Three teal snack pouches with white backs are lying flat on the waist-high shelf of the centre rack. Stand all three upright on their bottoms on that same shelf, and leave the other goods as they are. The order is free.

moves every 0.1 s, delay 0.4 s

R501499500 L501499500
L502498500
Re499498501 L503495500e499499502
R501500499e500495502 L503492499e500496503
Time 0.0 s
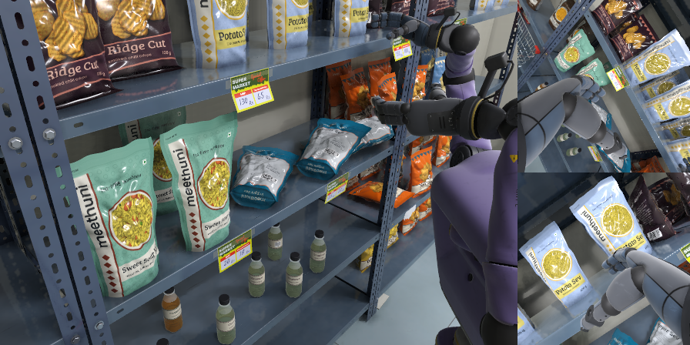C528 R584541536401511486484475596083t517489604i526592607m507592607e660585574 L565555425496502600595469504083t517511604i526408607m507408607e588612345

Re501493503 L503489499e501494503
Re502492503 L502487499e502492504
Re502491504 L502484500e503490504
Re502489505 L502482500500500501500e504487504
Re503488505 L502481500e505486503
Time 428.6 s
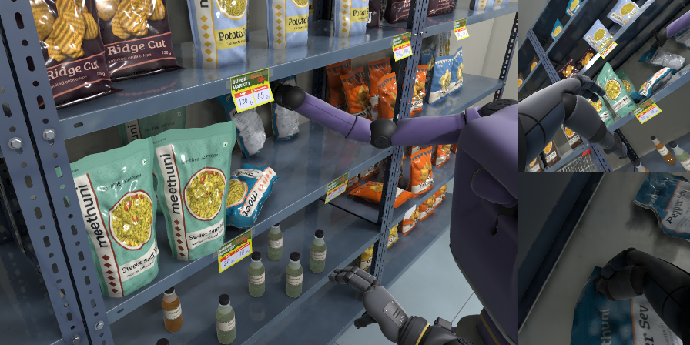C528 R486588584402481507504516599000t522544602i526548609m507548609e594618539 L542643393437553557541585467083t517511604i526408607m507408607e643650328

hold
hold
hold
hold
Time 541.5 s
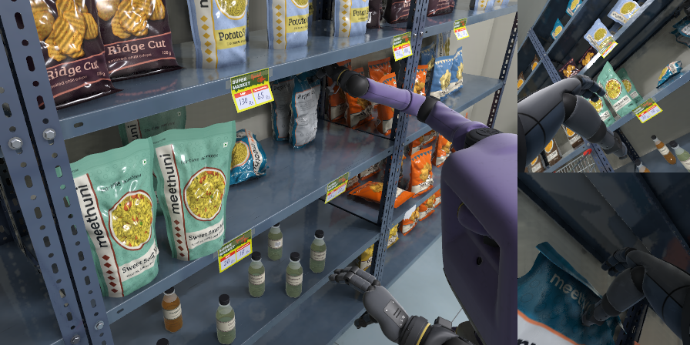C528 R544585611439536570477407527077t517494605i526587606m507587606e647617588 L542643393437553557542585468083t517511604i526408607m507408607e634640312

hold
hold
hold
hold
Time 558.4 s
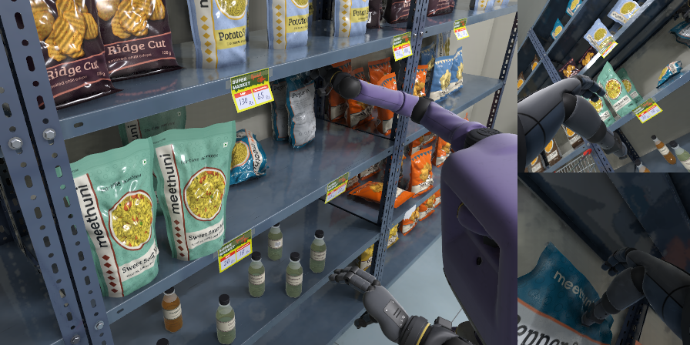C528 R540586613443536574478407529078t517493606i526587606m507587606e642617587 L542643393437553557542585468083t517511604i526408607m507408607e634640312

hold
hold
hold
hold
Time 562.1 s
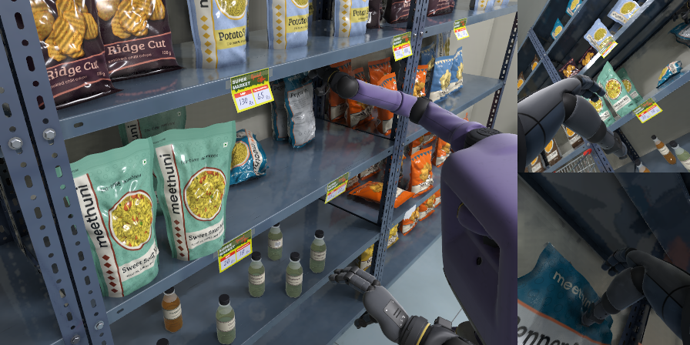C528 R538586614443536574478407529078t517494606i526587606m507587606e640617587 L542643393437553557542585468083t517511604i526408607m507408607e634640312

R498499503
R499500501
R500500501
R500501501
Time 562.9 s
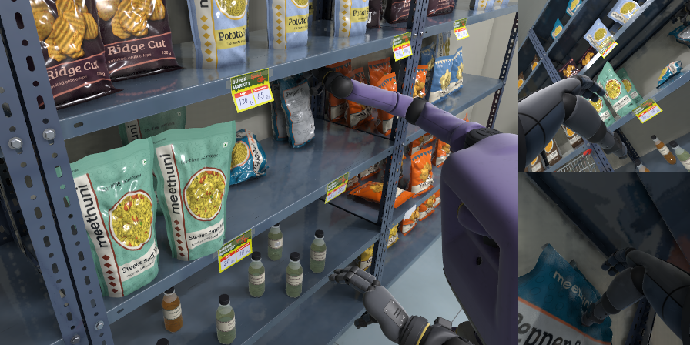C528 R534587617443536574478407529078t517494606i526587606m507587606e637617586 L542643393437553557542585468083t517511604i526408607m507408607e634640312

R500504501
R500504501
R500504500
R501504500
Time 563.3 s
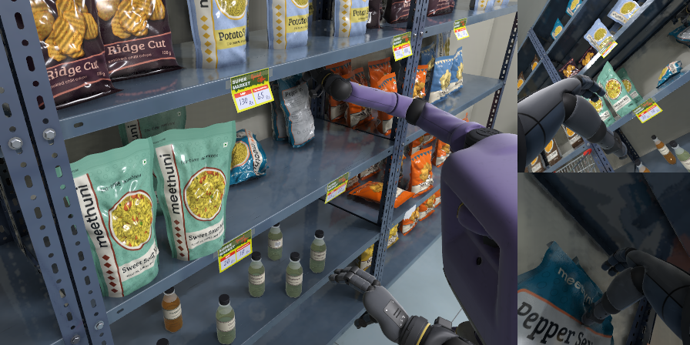C528 R534589617443536574478407529078t517494606i526587606m507587606e637618586 L542643393437553557542585468083t517511604i526408607m507408607e634640312

R501503500
R501502500
Rt500499499
hold
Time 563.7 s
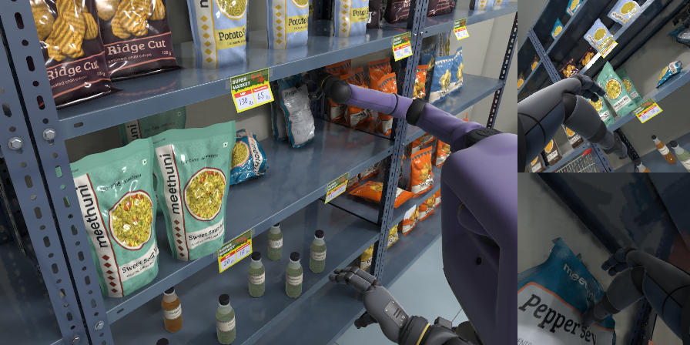C528 R533591617443536574478407529077t517494606i526587606m507587606e637618586 L542643393437553557542585468083t517511604i526408607m507408607e634640312

Rt500498499
hold
Rt500498500
Rt500498500
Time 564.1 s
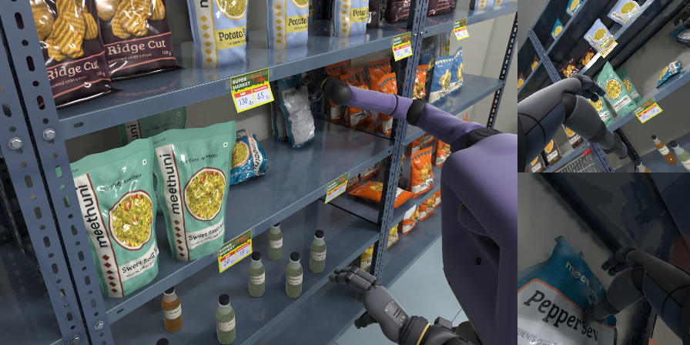C528 R533592617443536574478407529076t517495606i526587606m507587606e637619586 L542643393437553557542585468083t517511604i526408607m507408607e634640312

Rt500498500
hold
hold
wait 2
Rt501498499
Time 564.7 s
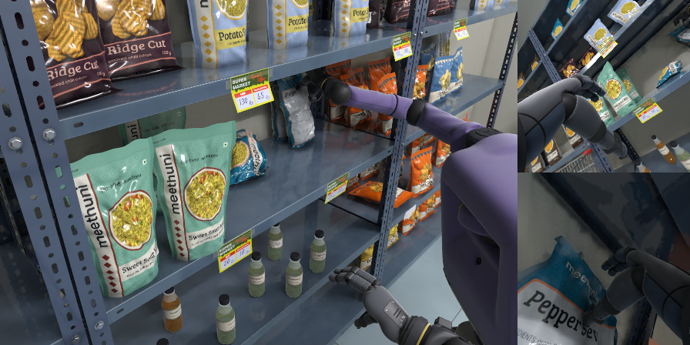C528 R533592617443536574478407529078t516494606i526587606m507587606e637619586 L542643393437553557542585468083t517511604i526408607m507408607e634640312

hold
hold
hold
Rt501498500
hold
Rt501499500
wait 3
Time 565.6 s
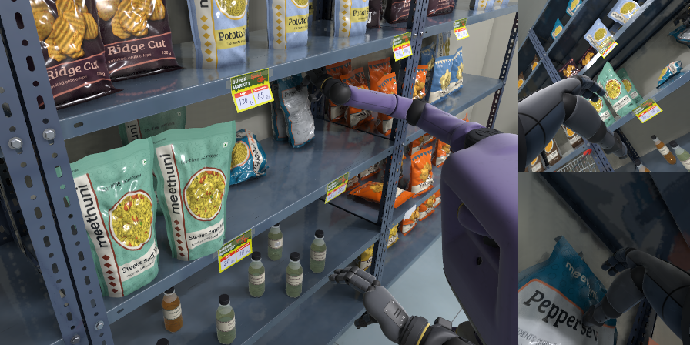C528 R533592617443536574478407529078t517493605i526587606m507587606e637619586 L542643393437553557542585468083t517511604i526408607m507408607e634640312

hold
hold
hold
Rt499500500
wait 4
Rt501500500
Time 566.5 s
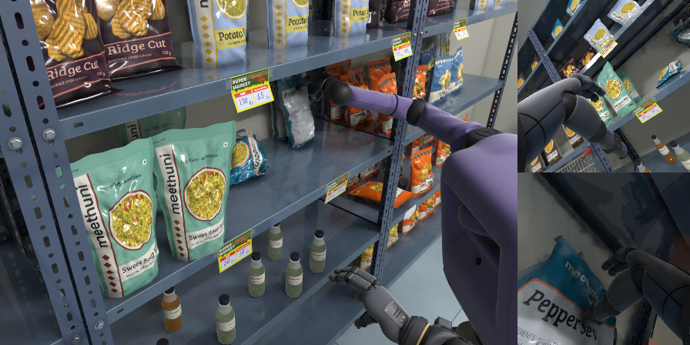C528 R533592617443536574478407529078t517493605i526587606m507587606e637619586 L542643393437553557542585468083t517511604i526408607m507408607e634640312

hold
R502499500
R502499499
R503499499
R503499498
R503499498
R503499497
R503499497
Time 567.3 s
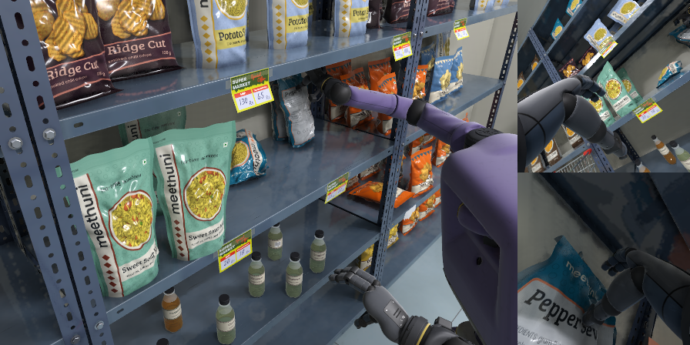C528 R534592617443536574478407529078t517494605i526587606m507587606e638619586 L542643393437553557542585468083t517511604i526408607m507408607e634640312

R503499498
R503499498
R503498498
R503498498t501498499
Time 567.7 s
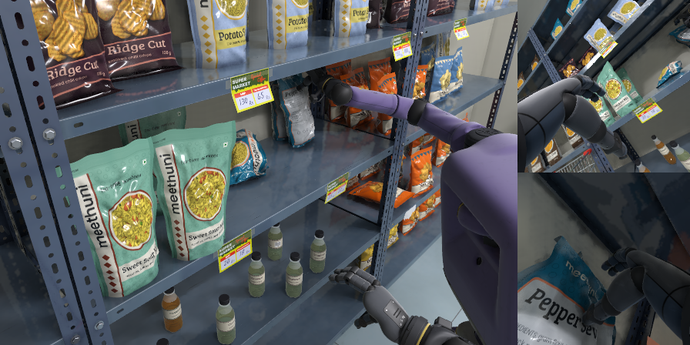C528 R534593616443536574478407529077t517494606i526587606m507587606e638619587 L542643393437553557542585468083t517511604i526408607m507408607e634640312

hold
hold
hold
Rt500499500
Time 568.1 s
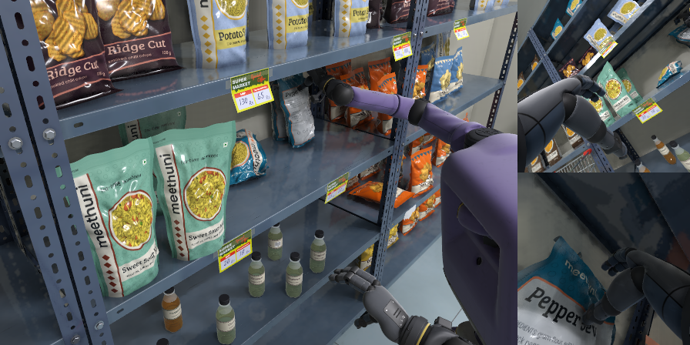C528 R535593616443536574478407529077t517494606i526587606m507587606e639619587 L542643393437553557542585468083t517511604i526408607m507408607e634640312

hold
Rt499500500
Rt499501500
Rt500502500
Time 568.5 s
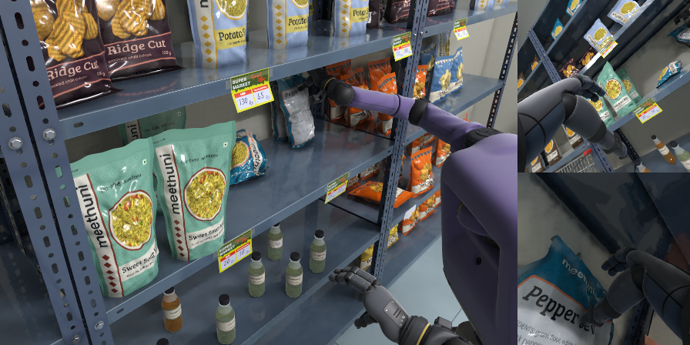C528 R536593616443536574478407529079t517493605i526587606m507587606e639619587 L542643393437553557542585468083t517511604i526408607m507408607e634640312

hold
Rt500500501
hold
hold
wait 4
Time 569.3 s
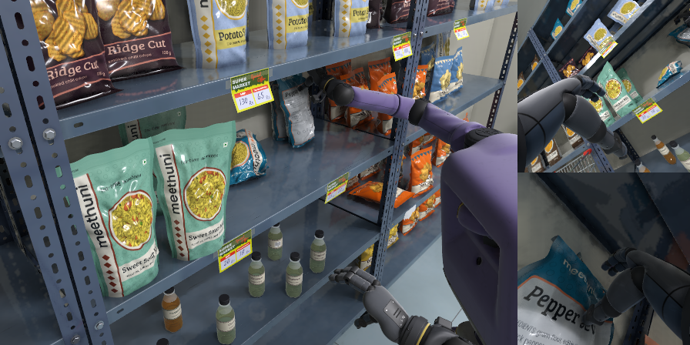C528 R536593616443536574478407529077t517494605i526587606m507587606e639619587 L542643393437553557542585468083t517511604i526408607m507408607e634640312

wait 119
R505499494t500498499i500501500m500501500
R509499488
R514498481499499500500t500499500
R517498476
R517498474499498500500
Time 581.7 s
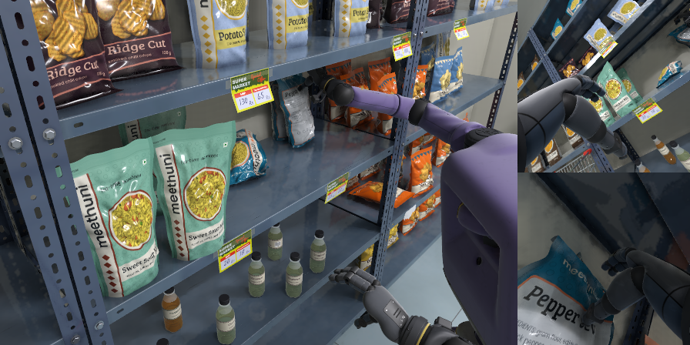C528 R536593615443536574478407529077t517494606i526587606m507587606e639619587 L542643393437553557542585468083t517511604i526408607m507408607e634640312

R516499473499498499500
R513501471499496499500
R509503469498495498500
R505507466498493498500
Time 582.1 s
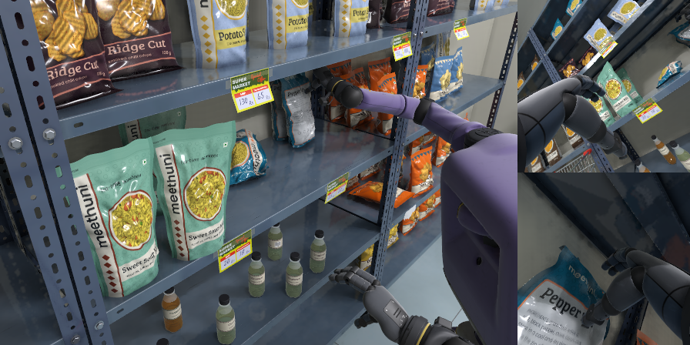C528 R541593606442537573478407529080t517492605i526588606m507588606e643618588 L542642393437553557542585468083t517511604i526408607m507408607e634640312

R502511462498490498500
R499515461497488497500
R496516463497488497500
R492518467497488497500
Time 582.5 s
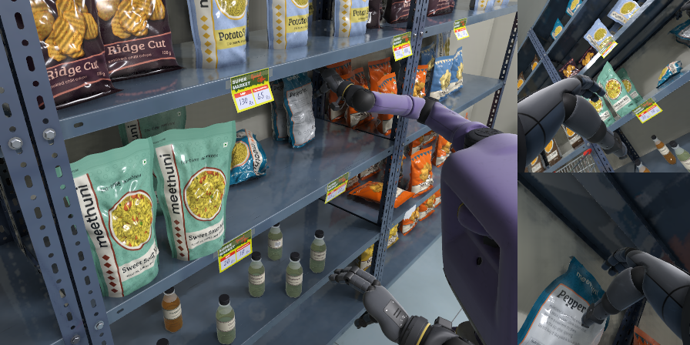C528 R546594593439539568474408530079t517493605i526588606m507588606e647618588 L542643393437553557542585468083t517511604i526408607m507408607e634640312

R488519473497487497500
R486521479498486497500
R485523483498486497500
R484526486498486497500
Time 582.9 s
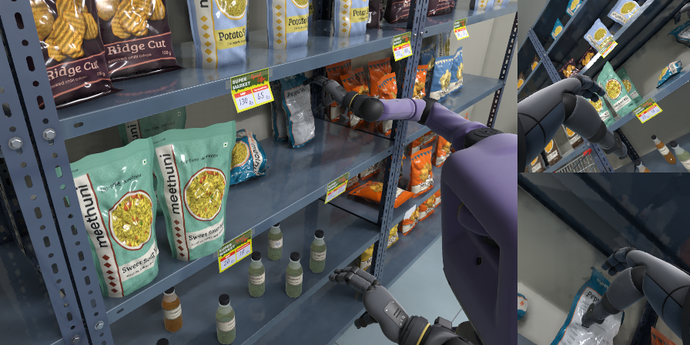C528 R544601577429544555465410527079t517493605i526588606m507588606e646619588 L542643393437553557542585468083t517511604i526408607m507408607e634640312

R482529487499485497500
R482531488499484497500
R483530489499485497500e494501500
R483527490499487498500e490502498
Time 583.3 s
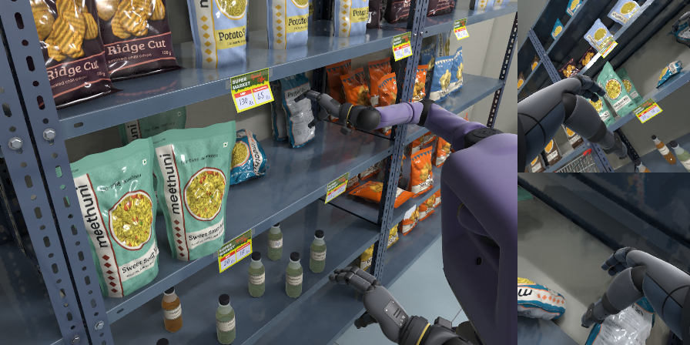C528 R537611567422549539456413522079t517493605i526588606m507588606e645620588 L542643393437553557542585468083t517511604i526408607m507408607e634640312

R482523491499488498500
R480522493499490498500
R478518495500491499500
R476516498500492499500
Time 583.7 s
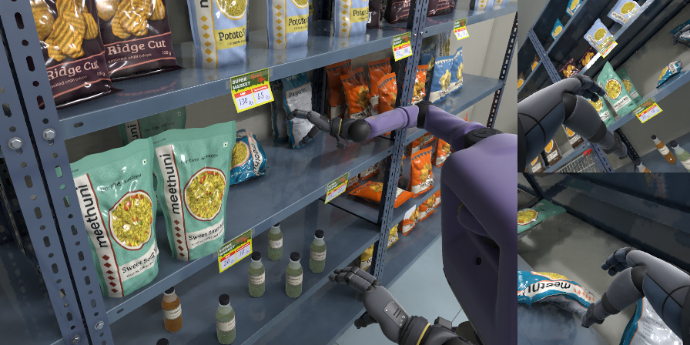C528 R528625562418553520448415512079t517493605i526588606m507588606e644621588 L542643393437553557542585468083t517511604i526408607m507408607e634640312

R476515500500493499500
R481511500500495500500
R487506500500497500500
R494502501
